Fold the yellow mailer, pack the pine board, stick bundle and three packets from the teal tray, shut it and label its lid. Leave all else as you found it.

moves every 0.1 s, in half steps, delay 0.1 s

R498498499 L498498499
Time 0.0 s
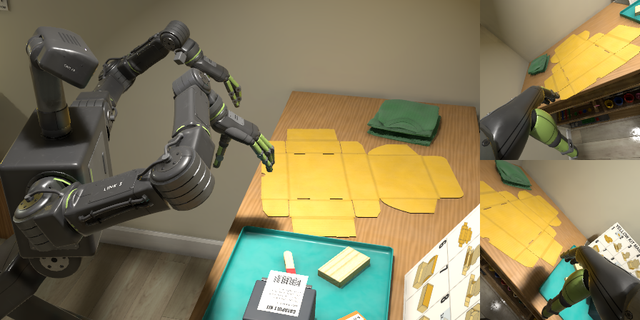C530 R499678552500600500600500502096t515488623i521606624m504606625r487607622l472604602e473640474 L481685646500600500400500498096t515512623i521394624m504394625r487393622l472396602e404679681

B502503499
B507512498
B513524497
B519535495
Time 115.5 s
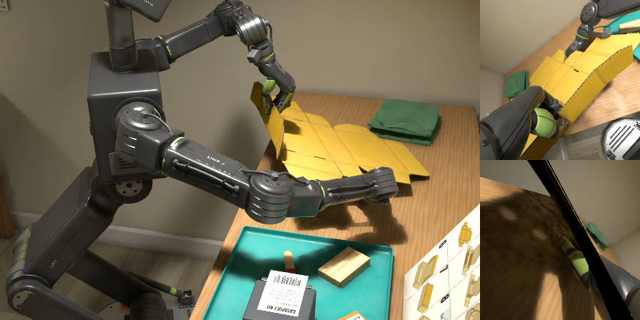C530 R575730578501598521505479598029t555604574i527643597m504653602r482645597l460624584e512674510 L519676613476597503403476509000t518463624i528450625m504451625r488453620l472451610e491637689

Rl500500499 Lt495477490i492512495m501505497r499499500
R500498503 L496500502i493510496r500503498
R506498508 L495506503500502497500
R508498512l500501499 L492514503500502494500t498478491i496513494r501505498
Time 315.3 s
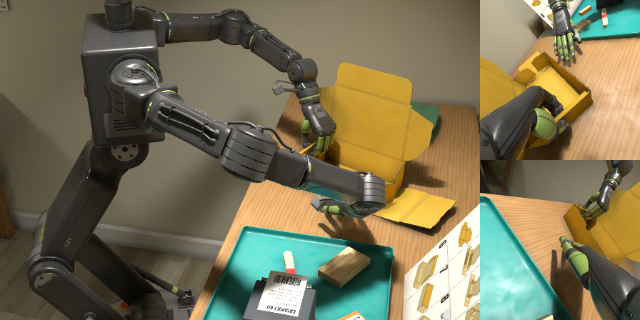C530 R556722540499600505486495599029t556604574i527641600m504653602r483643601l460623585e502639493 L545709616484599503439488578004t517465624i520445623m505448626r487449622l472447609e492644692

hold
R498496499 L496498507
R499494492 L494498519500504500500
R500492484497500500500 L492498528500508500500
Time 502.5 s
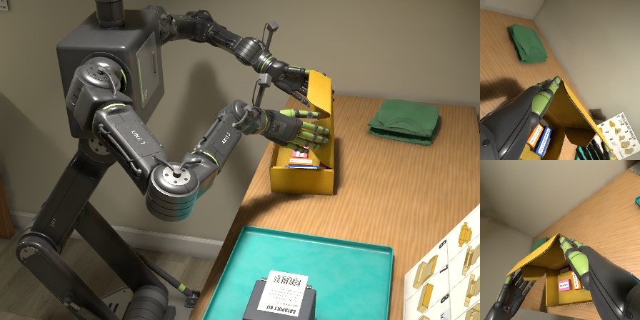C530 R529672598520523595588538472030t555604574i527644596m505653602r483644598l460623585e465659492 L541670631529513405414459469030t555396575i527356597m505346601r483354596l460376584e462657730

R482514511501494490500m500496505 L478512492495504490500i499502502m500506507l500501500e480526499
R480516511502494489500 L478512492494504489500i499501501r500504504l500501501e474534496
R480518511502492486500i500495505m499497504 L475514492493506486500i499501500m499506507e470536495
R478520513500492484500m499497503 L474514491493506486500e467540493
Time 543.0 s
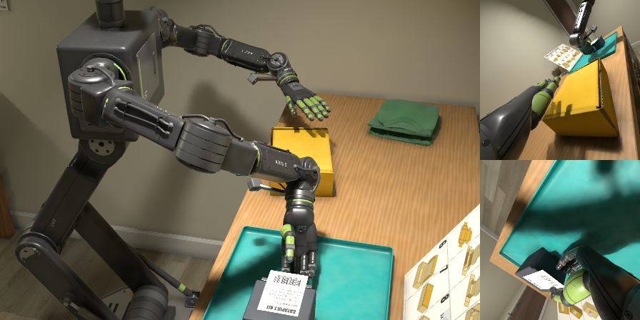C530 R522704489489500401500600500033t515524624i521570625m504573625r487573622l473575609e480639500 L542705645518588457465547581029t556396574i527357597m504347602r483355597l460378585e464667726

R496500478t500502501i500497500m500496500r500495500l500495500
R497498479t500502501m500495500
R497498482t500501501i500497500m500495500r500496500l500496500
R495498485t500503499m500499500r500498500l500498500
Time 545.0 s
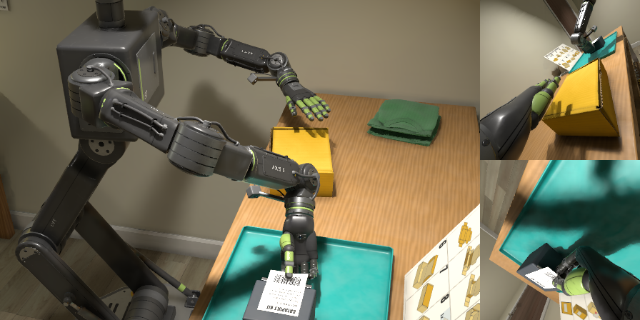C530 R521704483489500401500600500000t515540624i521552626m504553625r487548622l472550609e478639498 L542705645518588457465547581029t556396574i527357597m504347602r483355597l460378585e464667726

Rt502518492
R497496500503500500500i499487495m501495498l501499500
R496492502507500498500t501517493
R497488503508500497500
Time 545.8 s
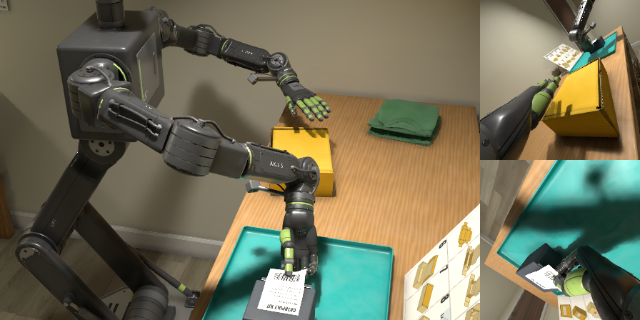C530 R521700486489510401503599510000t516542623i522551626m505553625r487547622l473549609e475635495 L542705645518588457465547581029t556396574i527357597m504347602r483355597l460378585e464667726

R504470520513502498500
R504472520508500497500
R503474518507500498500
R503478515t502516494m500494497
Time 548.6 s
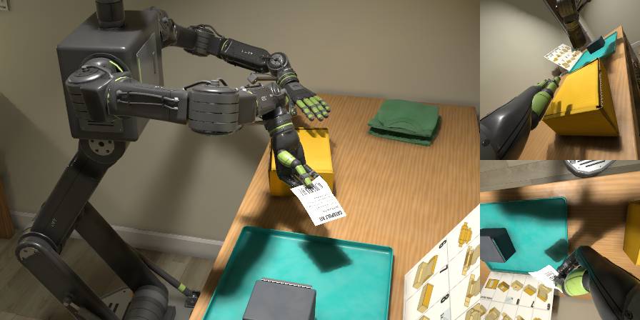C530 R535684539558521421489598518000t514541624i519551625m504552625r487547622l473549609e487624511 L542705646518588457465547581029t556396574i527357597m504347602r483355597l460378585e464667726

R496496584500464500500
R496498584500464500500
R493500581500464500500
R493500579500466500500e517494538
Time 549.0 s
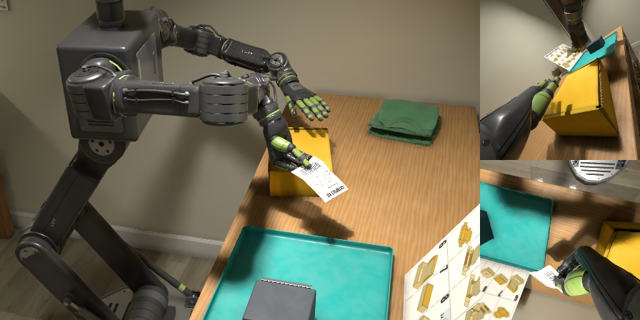C530 R535684562580521443484598513000t514541624i519551625m504552625r487547622l473549609e492624520 L542705646518588457465547581029t556396574i527357597m504347602r483355597l460378585e464667726

R492500577500466500500t503515494i501486494m501494497e516492540
R491500574500466500500
R488500572502468501500
R487498568502472501500
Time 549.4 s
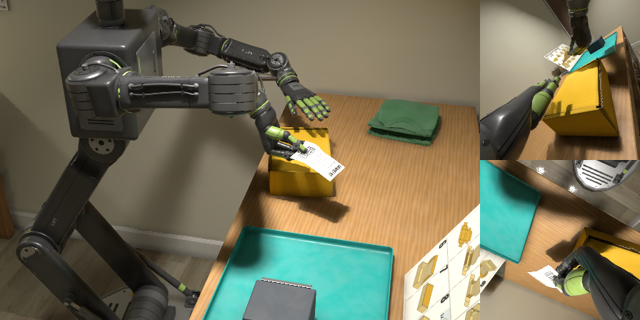C530 R534684580591522465480598509000t516541624i523551625m505552625r487547622l473549609e495623529 L542705646518588457465547581029t556396574i527357597m504347602r483355597l460378585e464666726

R486500562500472500500t500516494i497488495
R484502558500474500500
R484502552500476500500
R485500548500478500500
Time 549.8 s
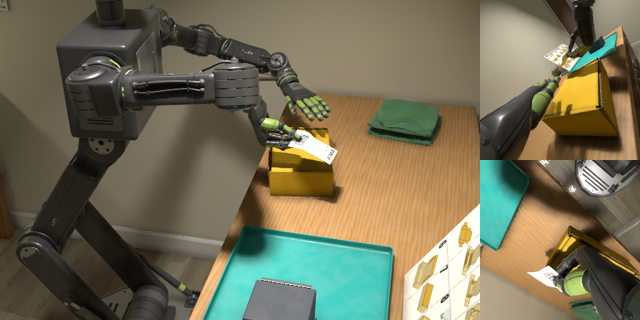C530 R531685594596522483479598504000t515541624i521551626m505552625r487547622l473549609e496624535 L542705646518588457465547581029t556396574i527357597m504347602r483355597l460378585e464666726

R483500544500480500500
R483502538500482500500t502515494i499487494
R484504537502482501500
R485504532502484501500
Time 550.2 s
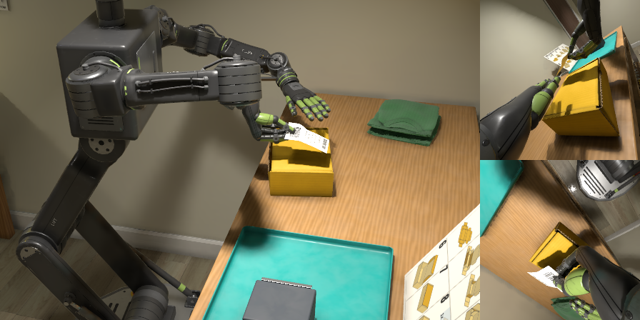C530 R529686604597522498478597501000t515541624i522550625m505552625r487547622l473549609e497624540 L542705646518588457465547581029t556396574i527357597m504347602r483355597l460378585e464666726

R484502531500484500500
R484502528500486500500
R490500515
R495498503501498498500
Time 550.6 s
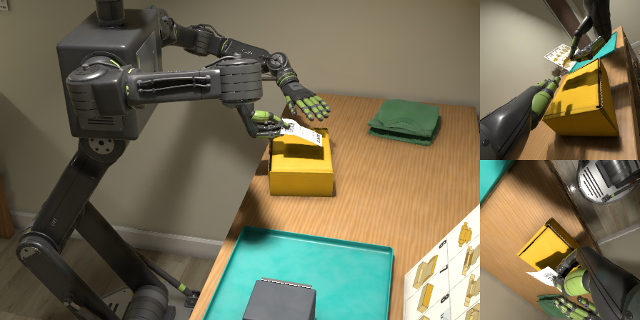C530 R526687610597522506478597499000t515541624i523550625m505552625r487547622l473549609e498625543 L542705646518588457465547581029t556396574i527357597m504347602r483355597l460378585e464666726

hold
R498498496500500500500
hold
hold
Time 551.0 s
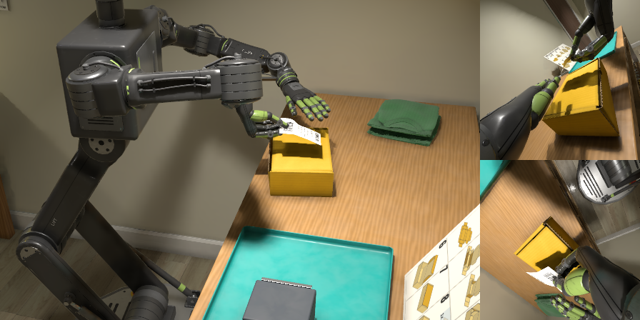C530 R526687610597522507478598499000t515541624i523550625m505552625r487547622l473549609e498625543 L542705645518588457465547581029t556396574i527357597m504347602r483355597l460378585e464666726

R498500499502500501500
R501504498502500504500
R504506498505498507500t503516494
R505508497506498508500
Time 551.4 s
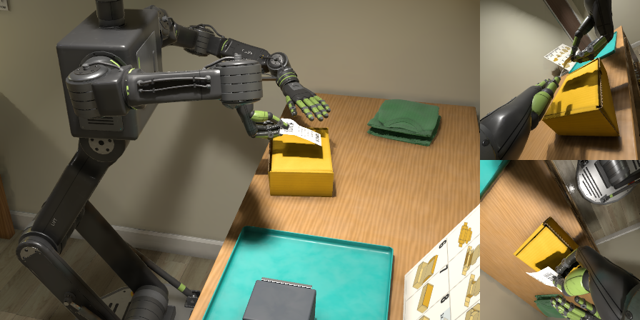C530 R527688610597525508475597501000t515541624i523550625m505552625r487547622l473549609e498625541 L542705646518588457465547581029t556396574i527357597m504347602r483355597l460378585e464666726

R505510497506500508500
R505510497506498508500
R505510497506498508500
R504508495505500507500
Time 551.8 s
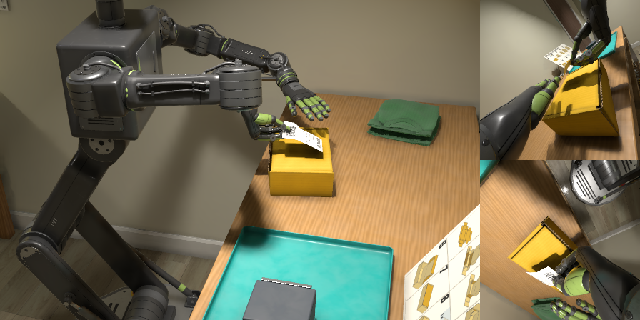C530 R528690610595530510470595505000t516541624i523550625m505552625r487547622l473549609e497627538 L542705645518588457465547581029t556396574i527357597m504347602r483355597l460378585e464666726

R501506498505498507500
R500504500503498505500
R500502497
hold
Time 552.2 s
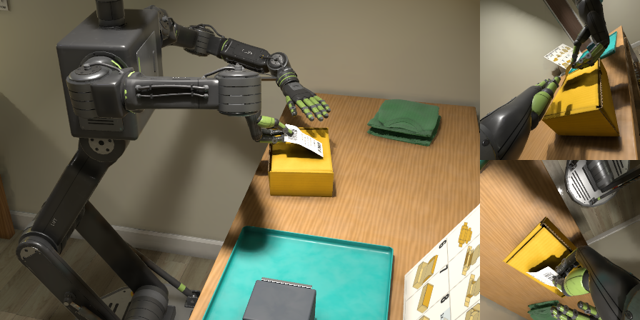C530 R529692610593534511465593507000t516541624i523550625m505552625r487547622l473549609e497628536 L542705645518588457465547581029t556396574i527357597m504347602r483355597l460378585e464666726

hold
hold
L501494496506504500500
R498500499 L507490492511508502500
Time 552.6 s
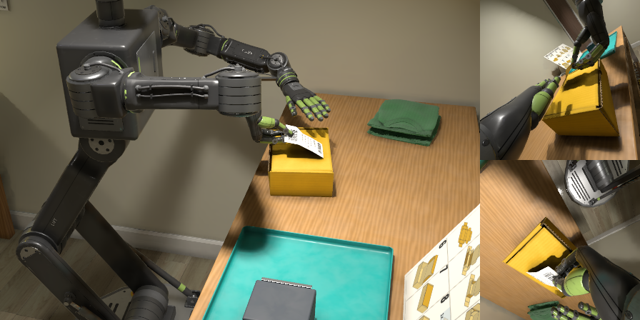C530 R529692610593534511465593507000t516541624i523550625m505552625r487547622l473549609e497628536 L542705645518589458467546583029t556396574i527357597m504347602r483355597l460378585e465666725

R498504499 L509486489516510503500
R498506499 L510486488516514503500
R498504499 L512484484519516503500
R500502500 L513484482523518504500
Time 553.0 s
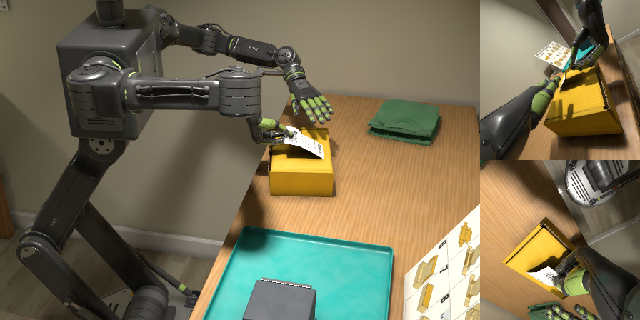C530 R529694610593534511465593507000t516541624i523550625m505552625r487547622l473549609e497629536 L545703643512594468474534591029t556396574i527357597m504347602r483355597l460378585e473665722

R498502499 L513484479527522505500
R497502497 L513488479527522505500
R497502497 L510490479526520504500
L507494480524520505500
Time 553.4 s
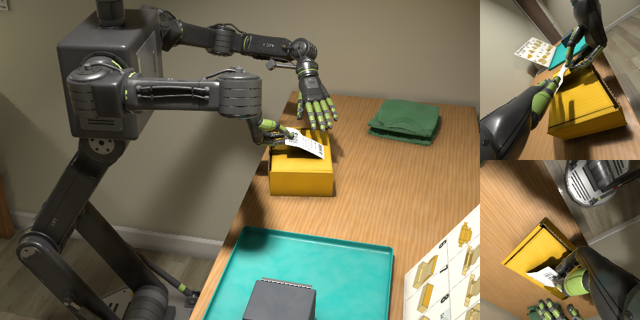C530 R529695610593534511465593507000t516541624i523550625m505552625r487547622l473549609e497630537 L548701639503599489491511599029t556396574i527357597m504347602r483355597l460378585e485663713

L506496481522518505500
Rt503516494i497487494m500493496 L503496481519514503500
L500496484514512502500
L499496486511510502500
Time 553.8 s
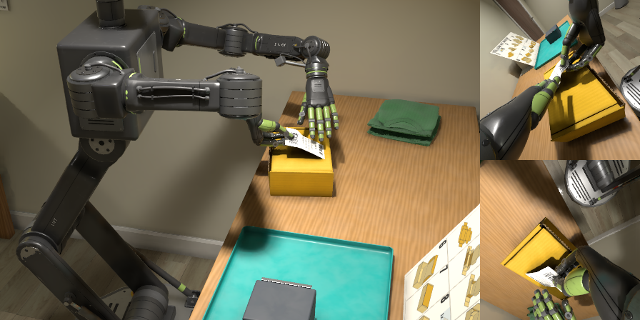C530 R529695610593534511465593507000t516540624i523550625m504552625r487547622l473549609e497630537 L548701637500600501501499600029t556396574i527357597m504347602r483355597l460378585e493661706

L498506493
L494514498
L494518500501500498500
L496516499
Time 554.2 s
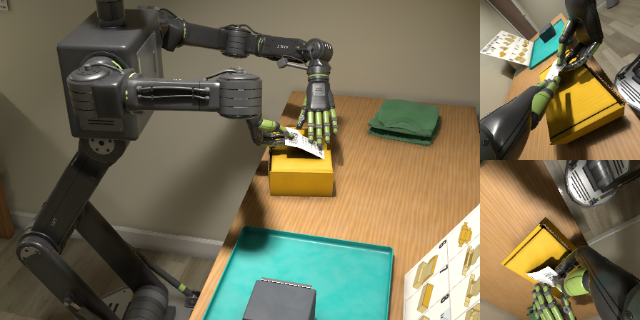C530 R529695610593534511465593507000t516540624i523550625m504552625r487547622l473549609e497630537 L548704636500600504503496600029t556396574i527357597m504347602r483355597l460378585e494661704

L497514497
L498512499
L498512499
L498510499500500500500m500500501
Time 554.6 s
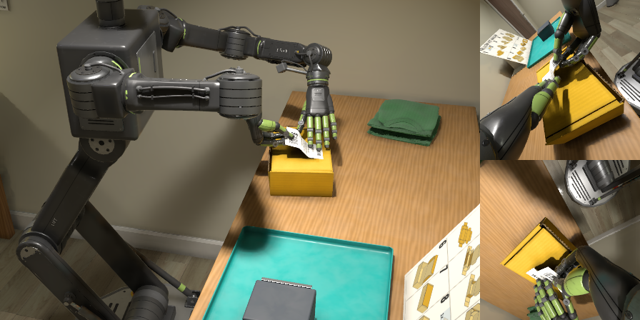C530 R529695610593534511465593507000t516540624i523550625m504552625r487547622l473549609e497630537 L548707636500600503503497600030t556396574i527357597m505345600r483355597l460378585e493662704

L498508499
Li500500499m499502503
Rt503516494i497486493 Lm499501502
Lm498502503
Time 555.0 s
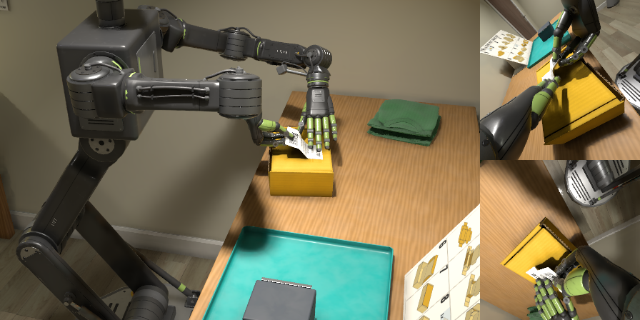C530 R529695610593534511465593507000t517540624i524550625m504551624r487547622l473549609e497630537 L548708636500600502503498600031t556396574i527356596m505344599r483355597l460378585e493663704

Rt502512496i497489495m500495498 Li500500501m498503503
Rt500504499i498496499m500499500 Li500500501
Rt499499500i500501500m500501500r500501500l500501500 Lm498503502
Rt500497500i500504501m500503500r500504500l500504500 Lm498505504
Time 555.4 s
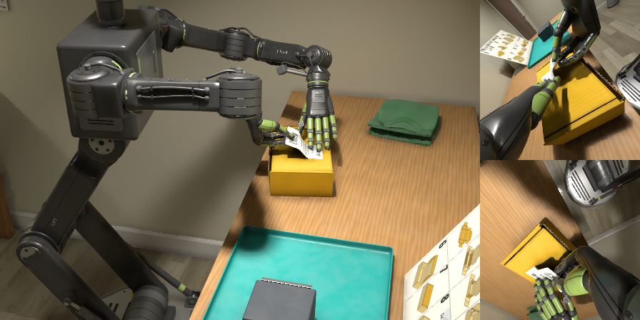C530 R529695610593534511465593507000t516538625i523551625m504552625r487548622l473550609e497630537 L548708636500600502503498600031t556396574i527356597m504344599r483355597l460378585e493663704

Rt500496500i500506500m500505500r500506500l500505500
Rt499492499i500512500m500509500r500513500l499512501 L497500500
Rt499495500i500511499m500507500r500512500l500509500 Lm499504505
Ri498510499r500508500l500505500 Lm499505506
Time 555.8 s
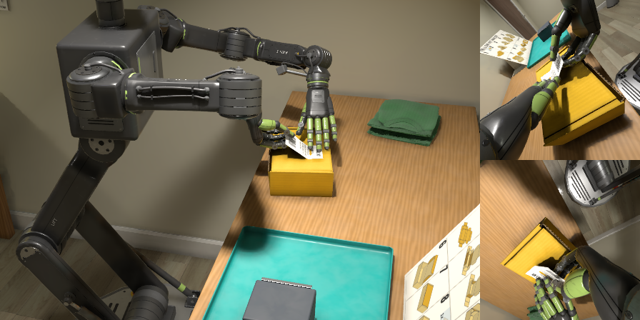C530 R529695610593534511465593507015t516532624i523562625m504561625r487561622l472560609e497630537 L548708636500600503503497600030t556396574i527356597m504345599r483355597l460378585e493663704

Rt499499500i497508499m500502500r500504500l500506499
R493498499i497503500
R487500500t500498500i499499501m500503501r500503500l500505500 Lm500505507
R482502500m500503500r500502500l500503500
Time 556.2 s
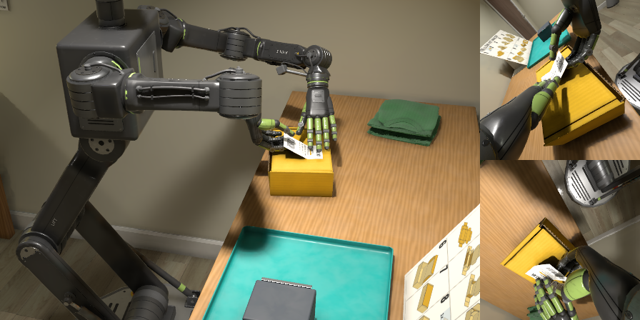C530 R528695610593534511465594507019t515531624i520567625m504564626r487563622l472565609e497630537 L548708636500600502503498600030t556396574i527356597m504345600r483355597l460378585e493663704

R473500501t500496500i501499500m500503499r500503500l500503500 Lm499506507
R467500501m500502499 Lm499506507
R463500503t500496500i500502500m500503499r500503500l500503500 Lm497506507
R461500503t500498500 Lm496506507
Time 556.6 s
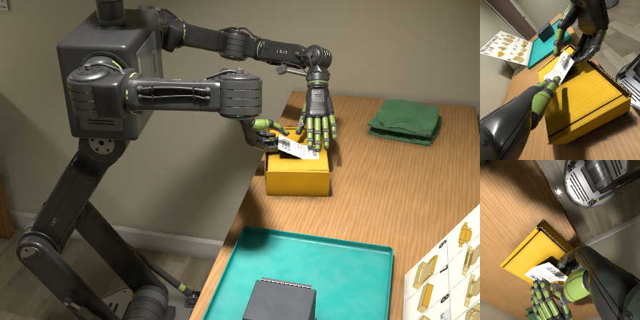C530 R522695611593534511465593507025t515527624i521567625m504568625r487567622l472569609e497631538 L548707636500600502504498600030t556396574i527356597m507346601r483355597l460378585e493663704

R465498501i500501500 Lm495506507
R473494498m499500500 Lm496505506
R478492495m500499500 Lm496506506
R487494494 Lm496508508
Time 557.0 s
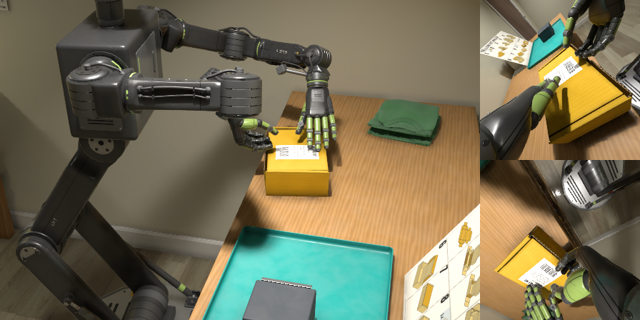C530 R516694611593534511465593507026t515527624i521567625m504568625r487568622l472570609e498631539 L548707636500600502504498600030t556396574i527356597m505346602r483355597l460378585e493663704

R495496496m500499500
Lm496505505
Lm496506506
hold
Lm495506506
R495492496t500498500i500501500m500501500r500501500l500502500 L499498502
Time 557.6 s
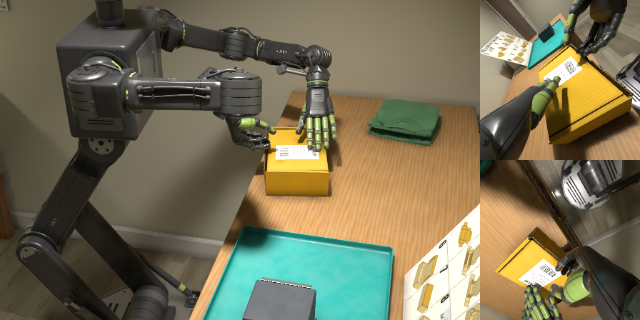C530 R516694610593534511465593507026t515526624i521567625m504568625r487568622l472570609e498631539 L548707636500600502504498600030t556396574i527356597m505346602r483355597l460378585e493663704

R492482491 L500488500
R488474487t500497500i500503500m500503500r500503500l500503500 L493484502500498500500
R485468484 L479490506489498501500
R483466483t500496500i500504500m500504500r500504500l500504500 L470500511482498503500m502498498
